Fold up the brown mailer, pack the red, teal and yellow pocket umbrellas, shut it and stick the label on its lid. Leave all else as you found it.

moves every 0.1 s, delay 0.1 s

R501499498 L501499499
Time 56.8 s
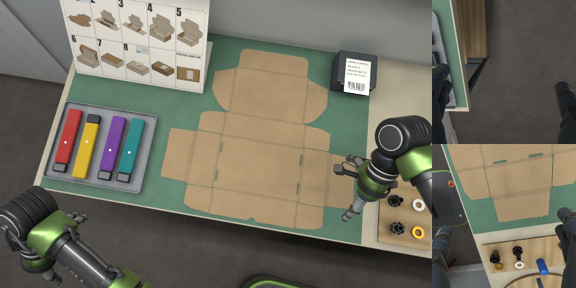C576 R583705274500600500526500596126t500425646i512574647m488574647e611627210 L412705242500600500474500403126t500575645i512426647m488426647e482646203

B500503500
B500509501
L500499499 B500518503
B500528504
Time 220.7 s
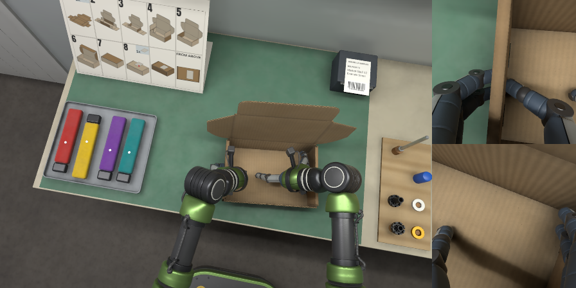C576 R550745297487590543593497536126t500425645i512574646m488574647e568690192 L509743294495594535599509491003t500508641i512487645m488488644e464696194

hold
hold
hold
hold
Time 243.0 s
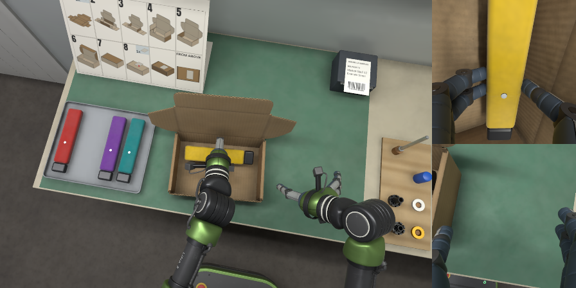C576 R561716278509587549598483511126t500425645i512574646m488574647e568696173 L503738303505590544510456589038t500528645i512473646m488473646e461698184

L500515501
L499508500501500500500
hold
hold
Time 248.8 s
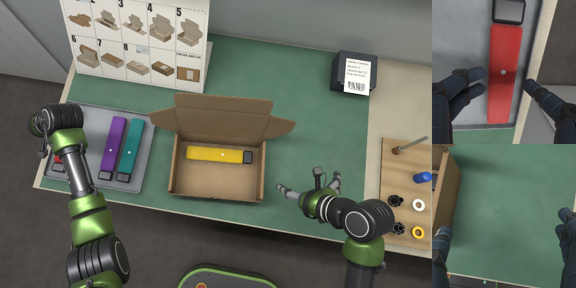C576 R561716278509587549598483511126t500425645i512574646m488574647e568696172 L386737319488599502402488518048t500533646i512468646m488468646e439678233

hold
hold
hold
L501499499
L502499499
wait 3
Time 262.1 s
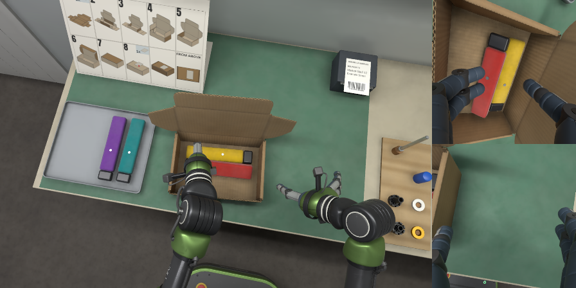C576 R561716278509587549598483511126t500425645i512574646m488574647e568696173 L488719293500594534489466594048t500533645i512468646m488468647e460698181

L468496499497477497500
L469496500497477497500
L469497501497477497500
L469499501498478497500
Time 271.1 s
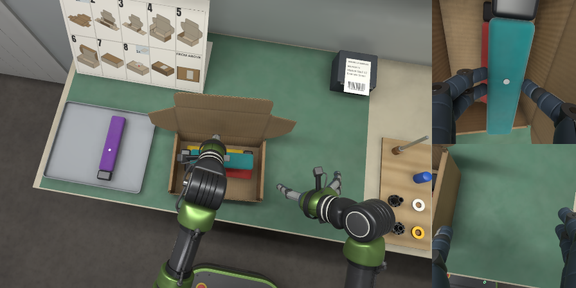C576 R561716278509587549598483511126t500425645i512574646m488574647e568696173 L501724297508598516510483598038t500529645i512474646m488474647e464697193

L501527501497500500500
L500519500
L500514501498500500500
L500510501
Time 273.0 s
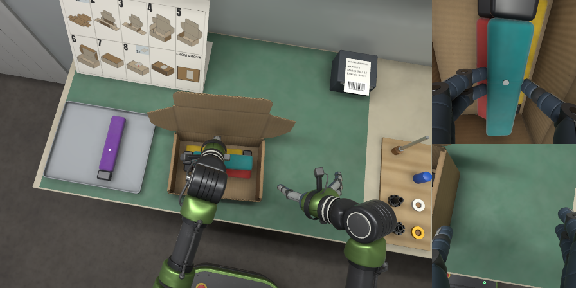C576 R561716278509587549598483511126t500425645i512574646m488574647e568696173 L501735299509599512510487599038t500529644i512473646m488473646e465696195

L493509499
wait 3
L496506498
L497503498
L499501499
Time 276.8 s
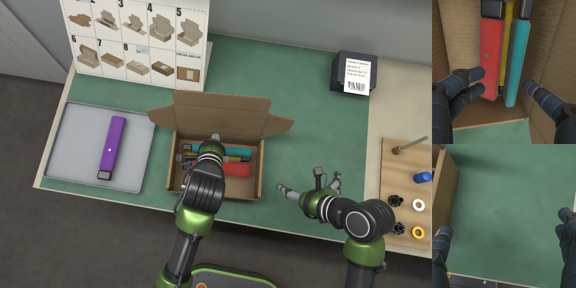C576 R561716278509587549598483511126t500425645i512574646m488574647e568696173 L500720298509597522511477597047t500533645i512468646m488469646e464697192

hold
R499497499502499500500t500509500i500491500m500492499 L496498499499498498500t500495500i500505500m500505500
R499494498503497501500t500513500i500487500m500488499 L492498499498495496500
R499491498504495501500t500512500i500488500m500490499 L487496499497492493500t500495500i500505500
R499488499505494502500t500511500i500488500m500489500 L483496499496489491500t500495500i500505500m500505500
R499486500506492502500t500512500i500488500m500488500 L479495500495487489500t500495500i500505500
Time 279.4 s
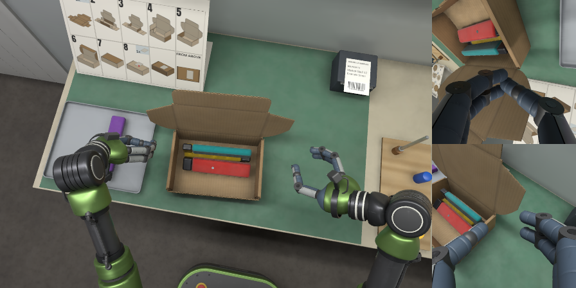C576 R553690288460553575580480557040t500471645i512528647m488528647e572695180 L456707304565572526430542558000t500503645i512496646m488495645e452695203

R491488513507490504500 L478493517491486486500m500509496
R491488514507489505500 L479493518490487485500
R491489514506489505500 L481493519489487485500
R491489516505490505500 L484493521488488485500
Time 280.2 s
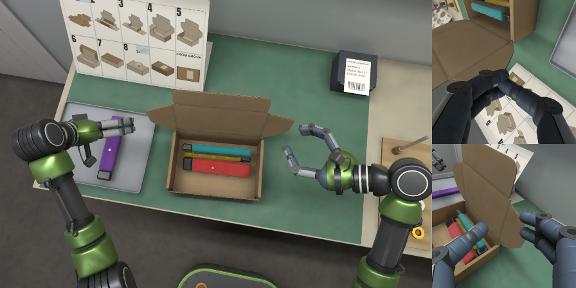C576 R546683299438538569567479572040t500471645i512528647m488528647e575689194 L444703318578554531439576522000t500502644i512497646m488496645e441686220

R490488518504490507500 L501498523484494487500
R490488519503490507500 L503498522483495487500
R491489519502490508500 L506498519483496489500
R491489518502491508500 L515498515486497491500
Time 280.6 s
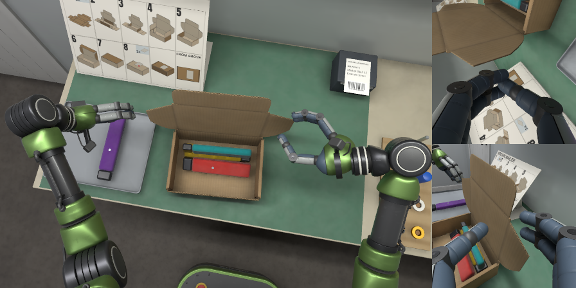C576 R543679305427529562559481578040t500471645i512528647m488528647e577684203 L444703326584546527451587502000t500502644i512497646m488496645e437679231

R493490516501492507500 L525498510491498495500
R494491512501494506500 L530498506
R496493509500496505500 L529498502498499499500
R498495505500498503500 L519499500
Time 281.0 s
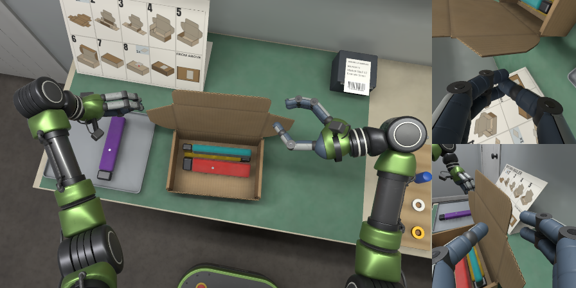C576 R539675312419521555553484584040t500471645i512528647m488528647e578678212 L451702330587543524458590489000t500502644i512497646m488496645e438674238

L510499499
hold
hold
hold
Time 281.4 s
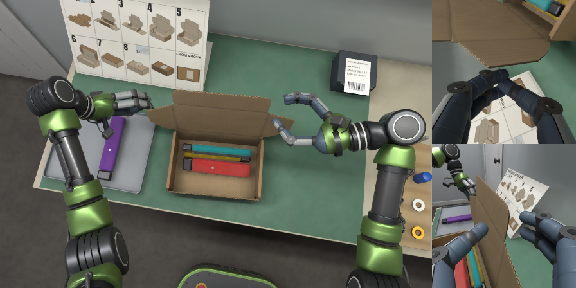C576 R539674313418519553551486585040t500471645i512528647m488528647e578676214 L455702331587543524459590488000t500502644i512497646m488496645e440675237

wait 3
R501500498
hold
L501499499
hold
hold
R496500501
R491502505
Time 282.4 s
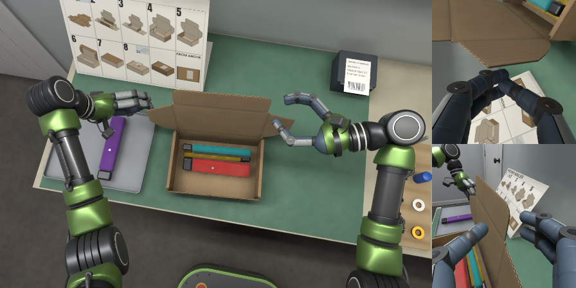C576 R539674313418519553552486585040t500471645i512528647m488528647e578677214 L455703331587543524459590488000t500502644i512497646m488496645e440675237

R484504509
R480506512
R481506512
R485505511
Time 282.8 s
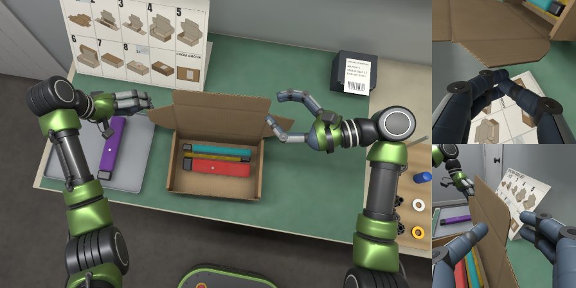C576 R534676316418519553551486585040t500471645i512528647m488528647e576675216 L455702331587543524459590488000t500502644i512497646m488496645e440675238

R491503506
hold
hold
hold
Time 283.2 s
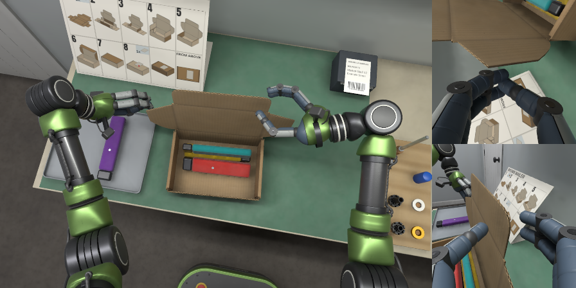C576 R530678319418519553551486585040t500471645i512528647m488528647e575673218 L455703331587543524459590488000t500502644i512497646m488496645e440675237

Rt500504500i500495500m500495500
Rt500505500i500494500m500494500
Ri500494500m500494500
Rt500505500i500494500m500494500
Rt500505500i500494500m500494500
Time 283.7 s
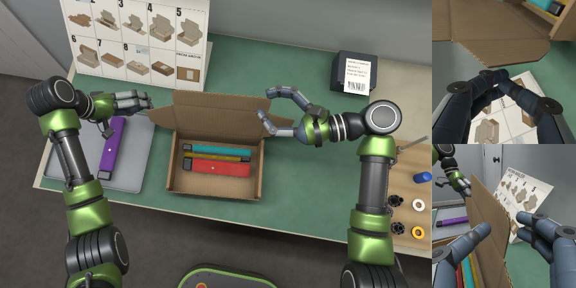C576 R530678319418519553552486585030t500475645i512523647m488522647e575673218 L455703331587543524459590488000t500502644i512497646m488496645e440675237

Ri500494500m500494500
Rt500505500i500494499m500494499
Rt500504500i500494499m500494499
Rt500504500i500495500m500495500
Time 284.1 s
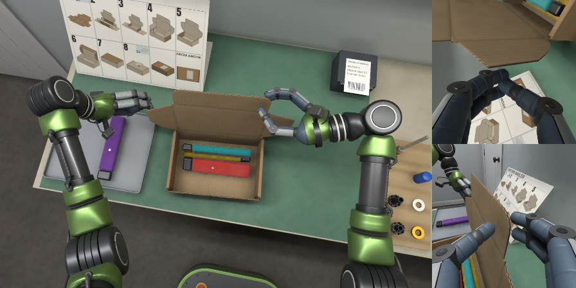C576 R530678319418519553552486585018t500481645i512516647m488516647e575673218 L455703331587543524459590488000t500502644i512497646m488496645e440675237

Rt500504500i500496500m500496500
Rt500504500i500496500m500496500
Rt500504500i500495500m500495500
Rt500505500i500495500m500495500
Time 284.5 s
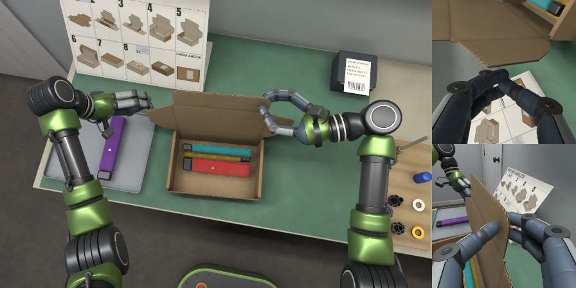C576 R530678319418519553552486585007t500486645i512511647m488510646e575673218 L455703331587543524459590488000t500502644i512497646m488496645e440675237

Rt500505500i500498500m500495500
Rt500502499i500497499m500499499
Rt500506496i500493496m500496497
Rt500511494i500489495m500492496
hold
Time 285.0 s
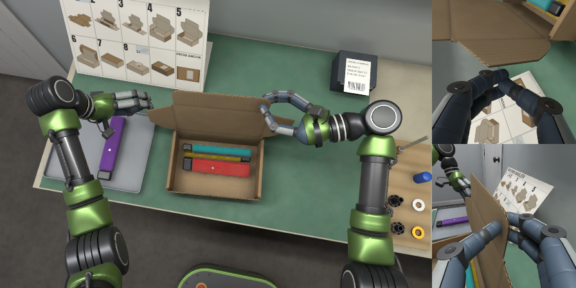C576 R530678319418519553551486585001t500489645i512508647m488506646e575673218 L455703331587543524459590488000t500502644i512497646m488496645e440675237

Rm500493497
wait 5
R502498499
hold
hold
R501497494504499500500
R500497490508499499500
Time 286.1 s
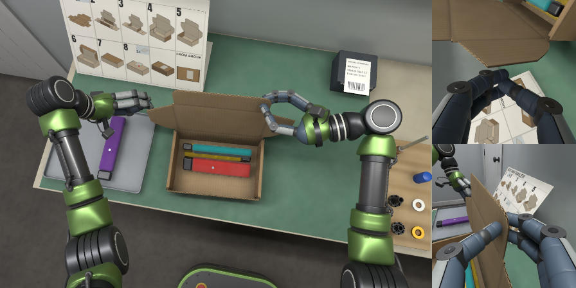C576 R530678319418519553551486585000t500490644i512507646m488505646e575673219 L455703331587543524459590488000t500502644i512497646m488496645e440675237

R500497486512499499500
R499498484515499498500
R499499483518499498500
R499500482520498497500i500489495
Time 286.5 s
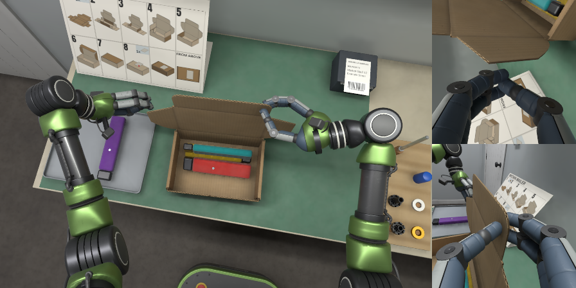C576 R530677315417514554550474582000t500490644i512508647m488505645e574676215 L455702331587543524459590488000t500502644i512497646m488496645e440675237

R499501483521498497500
R499502484522498497500
R499503485522498497500m500496498
R499504487521498496500
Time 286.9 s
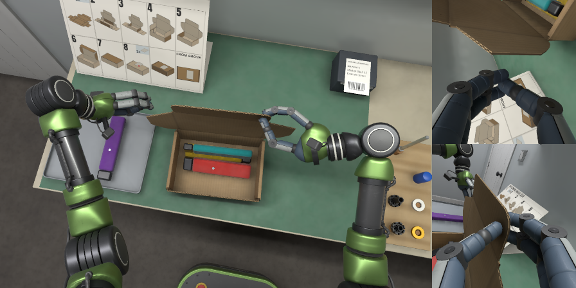C576 R529677310416504555547453575000t500490644i512509647m488504645e573681208 L455703331587543524459590488000t500502644i512497646m488496645e440675237

R499504488521498496500i500486494
R499505490520498496500
R500506491520498496500
R500507493519499496500
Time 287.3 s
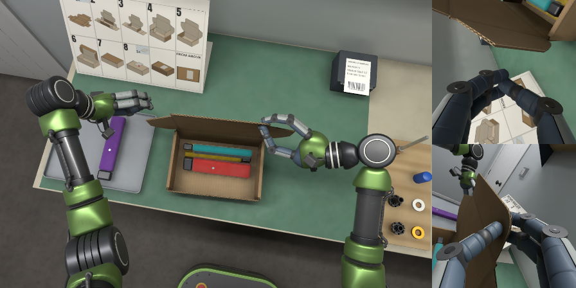C576 R529679306415494552543434562000t500490644i512511648m488504645e573684204 L456702331587543524459590488000t500502644i512497646m488496645e440675238

R500507494518499496500
R500508495516499496500m500497499
R500508496514499496500
R500508497511500497500
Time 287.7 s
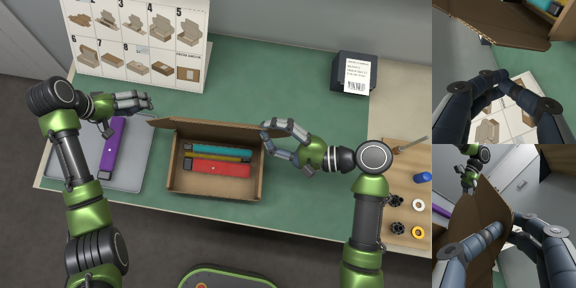C576 R529680304414487549539421548000t500491644i512513648m488504645e573686201 L455702331587543524459590488000t500502644i512497646m488496645e440675238

R500506498507500498500t500507497i500481491
hold
Ri500480490
hold
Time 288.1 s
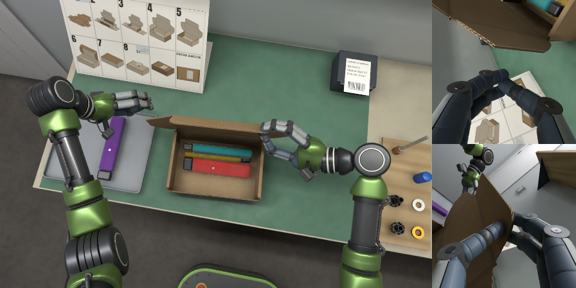C576 R528681304413485547537417541000t500492644i512513648m488504645e572687200 L456702331587543524459590488000t500502644i512497646m488496645e440675238

hold
hold
R501503500
R501503500500501499500
R501504500502500499500
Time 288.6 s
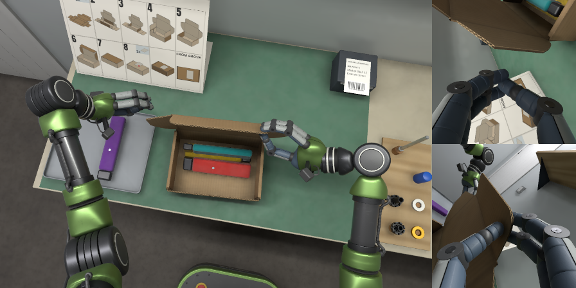C576 R528681304413485547537417541000t500492644i512512647m488504645e572687200 L455702331587543524459590488000t500502644i512497646m488496645e440675238

R500506500505500498500
R500507500509500497500
R500508500512500496500
R500508500515500496500
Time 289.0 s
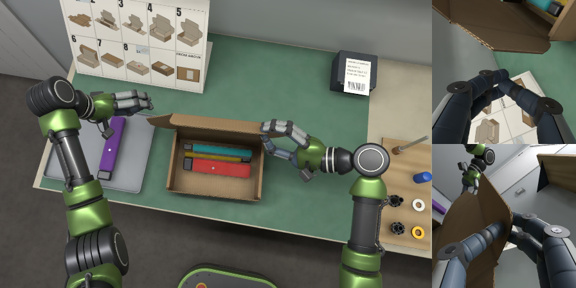C576 R528681304413484546535414537000t500492644i512511647m488505646e572687200 L455702331587543524459590488000t500502644i512497646m488496645e440675238

R500509499516500496500
R501510499516500496500
R501510499516500495500
R501511500516500495500
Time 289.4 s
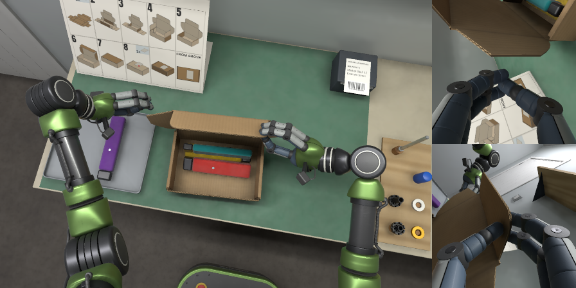C576 R528683304412480543531407520000t500492644i512511646m488505646e572687198 L456702331587543524459590488000t500502644i512497646m488496645e440675238

R500511501516500496500
R500511501516500496500
R500510502516500496500
R500509502515500496500
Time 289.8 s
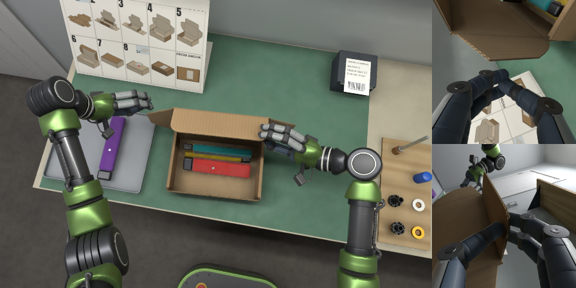C576 R528686304410477538526404503000t500491644i512509646m488505646e572688198 L455702331587543524459590488000t500502644i512497646m488496645e440675238

R501509503514501496500t500506498m500494498
R501508503513501496500
R501507502511501497500
R501506502509501497500
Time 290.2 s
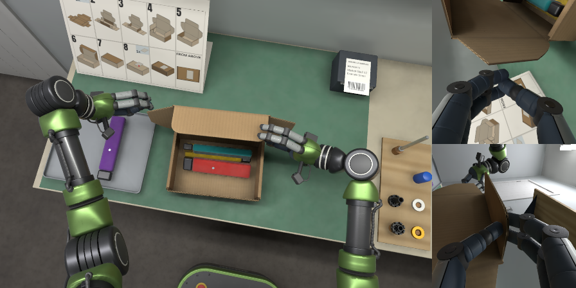C576 R529689305409475534522403486000t500491644i512508646m488505646e572688198 L456702331587543524459590488000t500502644i512497646m488496645e440675238

R501504501507501498500
R501503501
hold
hold
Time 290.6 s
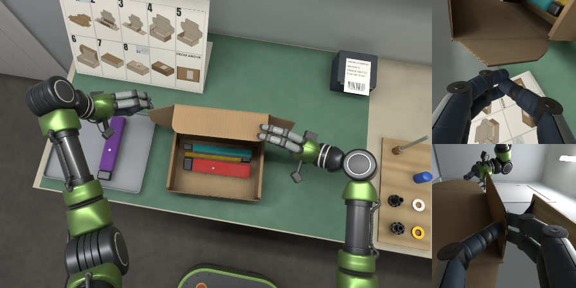C576 R529690306409474532519405477000t500491644i512508645m488505646e572688198 L455702331587543524459590488000t500502644i512497646m488496645e440675238

R500501500500500500500
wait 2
R500501499502500500500 L502496497500501500500
R500502500504500500500 L504494495
R500503500506500500500i500486494m500494497 L505493491
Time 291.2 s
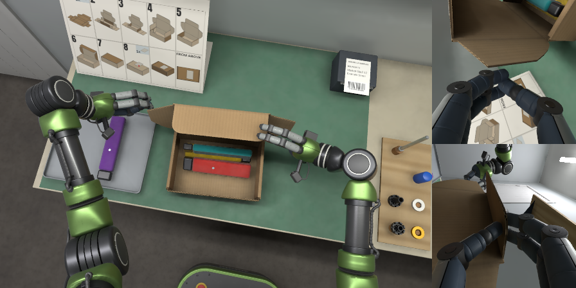C576 R529690306409474531518405475000t500491644i512508645m488505646e572688198 L456702331587543524459590488000t500502644i512497646m488496645e440675238

R500503500507500499500 L505495487
R500504500508500499500 L504497484
R500504500508501499500 L503498483
L504498483
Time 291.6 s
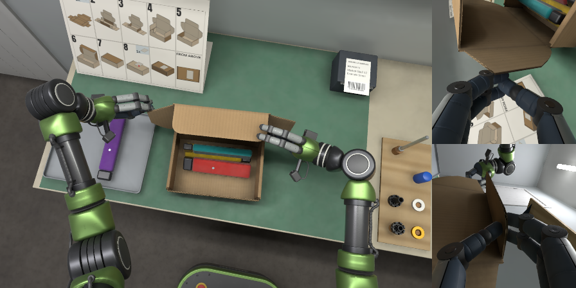C576 R529691306408473529517407468000t500491644i512508646m488505646e572688198 L457701327587543523459590489000t500502644i512497646m488496645e441677235

R500502500 L506497483
R500501500501500500500 L508498484
L509498484
L510498486
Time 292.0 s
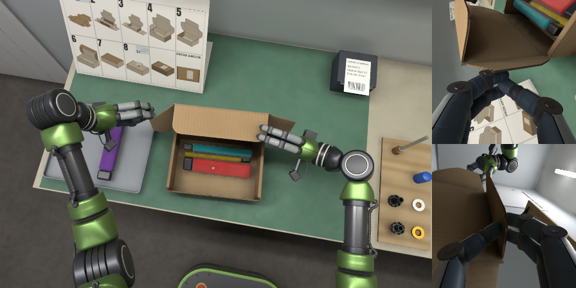C576 R529692306408472528517409463000t500491644i512508646m488505646e572688198 L458700322587543523459590488000t500502644i512497646m488496645e442681230

L511498487
L513498488
L514499488
L514499490
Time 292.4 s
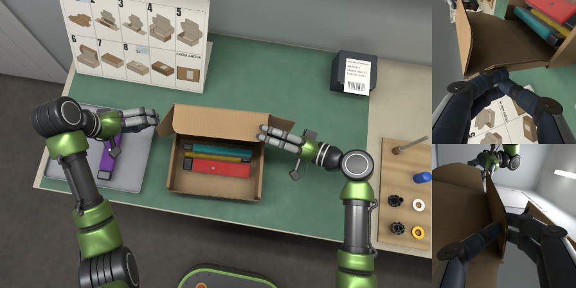C576 R529692306408472528517409463000t500491644i512508646m488505646e572687198 L462700318587543523459590488000t500502644i512497646m488496645e444683227

L514500493
L514500495
L513500496
L510499497
